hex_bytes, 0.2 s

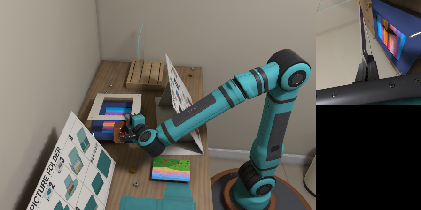R -93 874 1027, -47 21 86, 2 97 -22, 2. Base. Camera 1001, 3 61 79, 100 -4 0

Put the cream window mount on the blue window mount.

80782780A800800800FFF800800800
